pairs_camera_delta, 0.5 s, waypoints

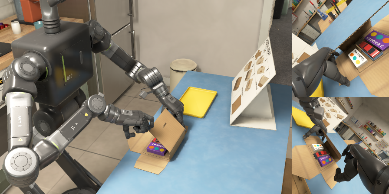R -13 137 1280, 36 78 50, 92 -40 -4, 30, tips 16 17 107, 16 78 108, 6 44 74, -10 39 64, -21 38 58. L 114 120 1472, 4 87 50, -85 -24 48, 69, tips 15 10 124, 15 -103 124, 6 -44 74, -10 -40 66, -21 -39 59. Base. Camera 869, -3 -87 -50

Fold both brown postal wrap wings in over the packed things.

R: position x=-1 y=+40 z=-20 rotation rx=-3.2 ry=-18.8 rz=-3.2 thumb thumb_x=-1 thumb_y=+0 thumb_z=+0 index index_x=+0 index_y=-1 index_z=+0 middle middle_x=+0 middle_y=+0 middle_z=+0 ring ring_x=+0 ring_y=+1 ring_z=+1 little little_x=+0 little_y=+1 little_z=+1 | L: position x=-4 y=-28 z=+4 rotation rx=-0.4 ry=+19.9 rz=+10.4 grip=-15 thumb thumb_x=+0 thumb_y=-8 thumb_z=+1 index index_x=+0 index_y=+8 index_z=+1 middle middle_x=+0 middle_y=+0 middle_z=+1 ring ring_x=+0 ring_y=+0 ring_z=+1 little little_x=+0 little_y=-1 little_z=+0 | base forward=+0 left=+0 turn_left=+0.0
